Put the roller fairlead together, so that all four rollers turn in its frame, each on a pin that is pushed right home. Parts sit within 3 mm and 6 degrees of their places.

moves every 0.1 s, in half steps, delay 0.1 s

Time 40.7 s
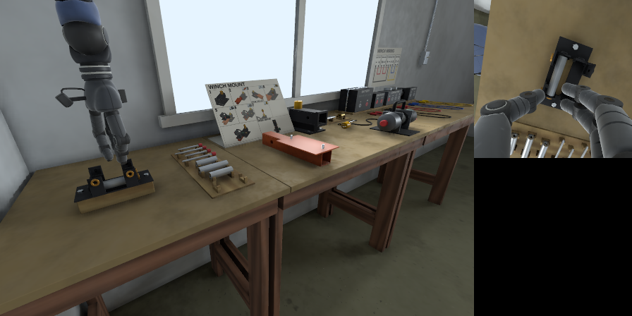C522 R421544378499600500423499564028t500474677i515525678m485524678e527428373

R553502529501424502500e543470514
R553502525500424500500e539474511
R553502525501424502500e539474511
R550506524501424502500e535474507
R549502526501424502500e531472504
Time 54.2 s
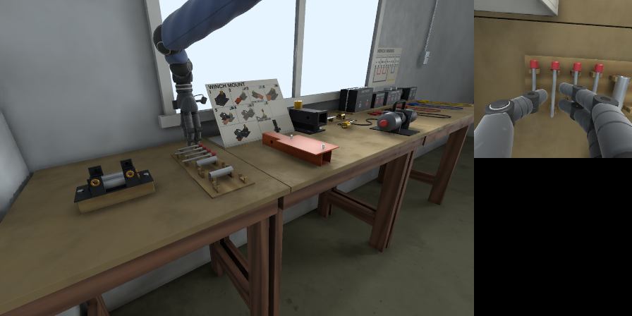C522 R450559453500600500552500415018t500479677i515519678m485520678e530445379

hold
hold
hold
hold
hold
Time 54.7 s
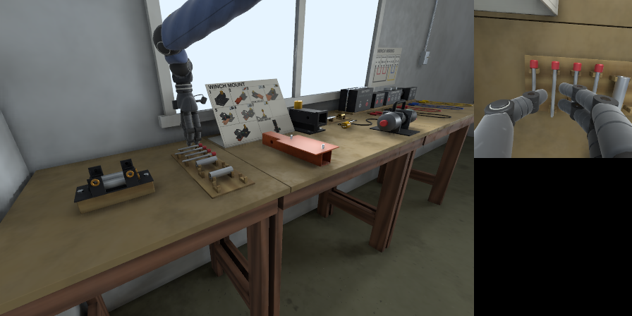C522 R450559453500600500552500415018t500479677i515519678m485520678e530445379

hold
hold
hold
R504512495503500501500
R507526496
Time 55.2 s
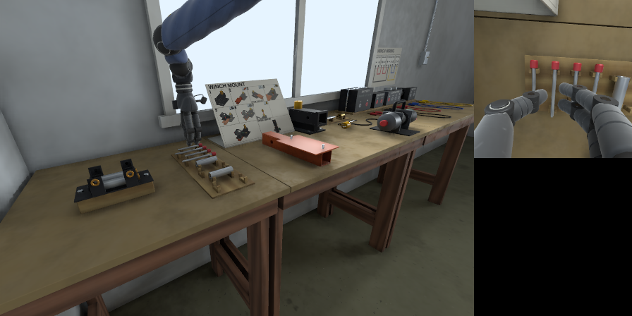C522 R450559453500600500552500415018t500479677i515519678m485520678e530445379

R507532496
R500530496
R498524496
R500518496t500505500i500495500m500497500
R501510497i500494500m500496501
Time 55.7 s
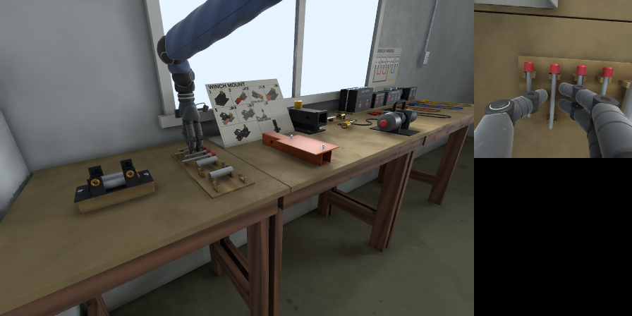C522 R451567453499600501552501415018t500479677i515519678m485520678e532449381

Rt500505500
Rt500505500i500494500m500495500
Rt500505500i500494500m500494500
Rt500505500i500499500m500494500
Rt500500499m500494500
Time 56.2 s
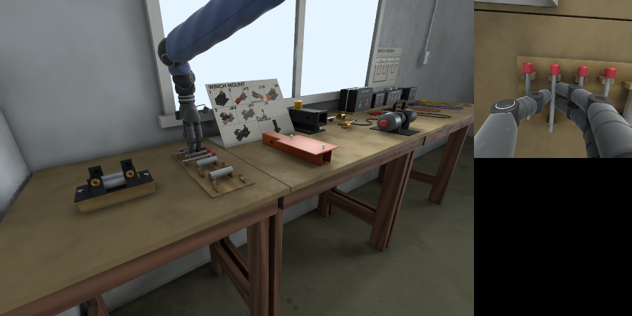C522 R451568453499600501552501415005t500486677i515513679m485514679e532450381

Rt500505497i500493497m500496498
Rt500514494i500486495m500490495
Rt500522490i500481492m500485492
Rt500523489i500481491m500484492
hold
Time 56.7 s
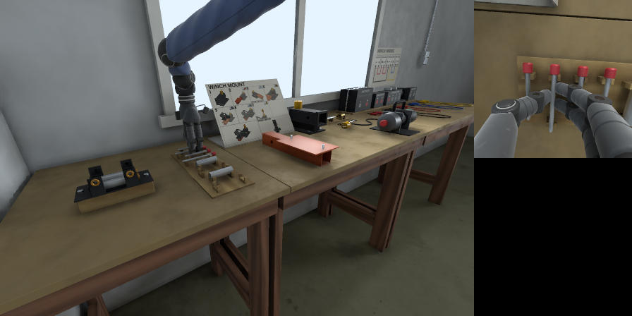C522 R451568453499600501552501415002t500488676i515512679m485512678e532450381

Rt500521489
R500490496i500481491
R500482496
R500474496
R500470496
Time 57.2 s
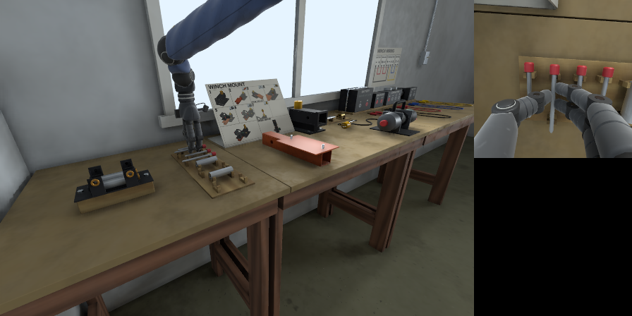C522 R451566453499600501552501415001t500488676i515512678m485512678e532449381

R500468496
R500468496
hold
R501492497
hold
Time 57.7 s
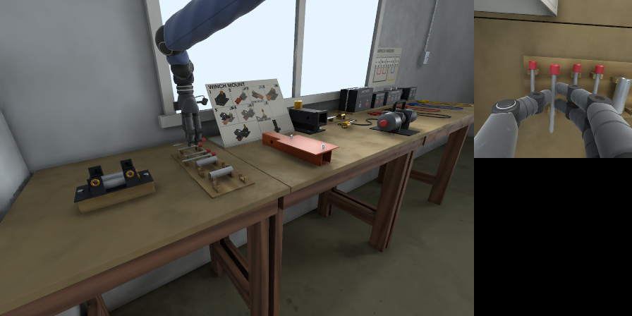C522 R451560453499600501552501415001t500488676i515512678m485512678e533445381

hold
hold
R500496496
hold
hold
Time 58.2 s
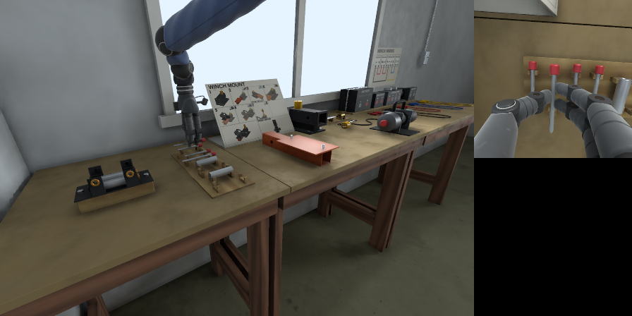C522 R451560453499600501552501415001t500488676i515512678m485512678e532445380

R498494470499500498500
R495492437496500497500
R490490411495500496500
R487490395495502496500
R484488385494502496500
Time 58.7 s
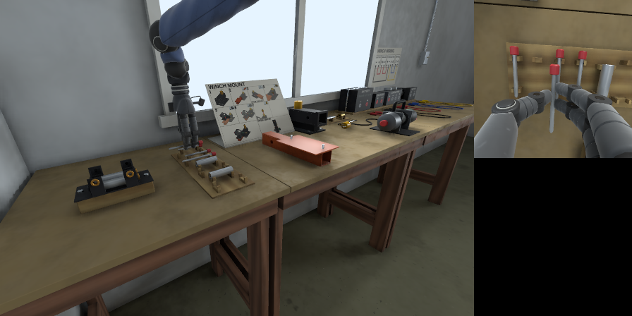C522 R449559439501600499552498415001t500488676i515512678m485512678e536441382

R487486383491500496500
R488488385491500496500
R485494391493500495500
R480506413
R475516439495500498500
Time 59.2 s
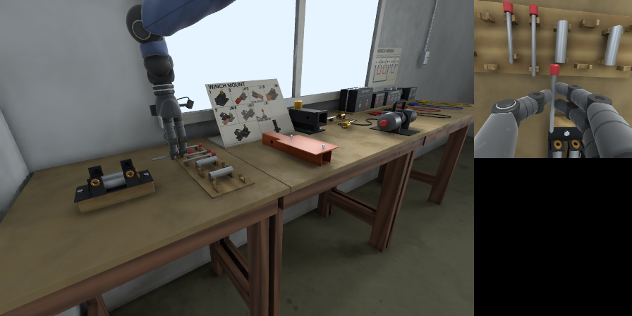C522 R445557410505600494551493414001t500488676i515512678m485512678e541435383

R475518464496502497500
R476514479
R486508489
R495500496498500501500
hold
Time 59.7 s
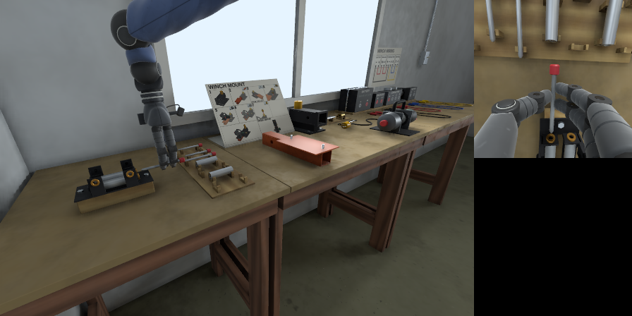C522 R440561404506600492551490414001t500488676i515512678m485512678e535439381

hold
Rt500520490m500483492
hold
hold
hold
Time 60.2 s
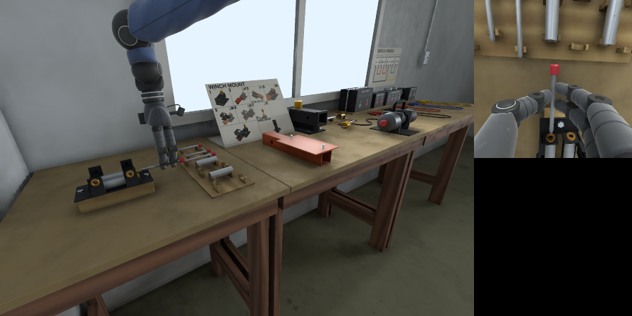C522 R440561404505600492551490414001t500488676i515512678m485512678e535439381

hold
hold
hold
hold
hold
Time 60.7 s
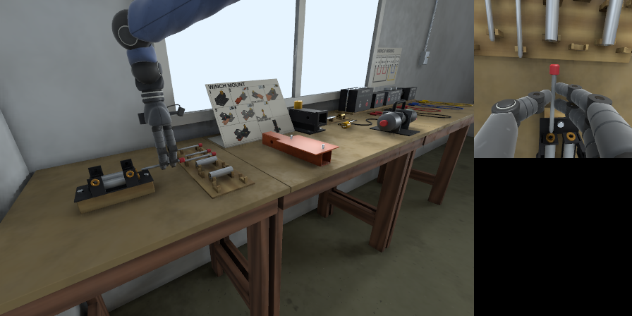C522 R440561404505600492551490414001t500488676i515512678m485512678e535439381

hold
hold
hold
hold
hold
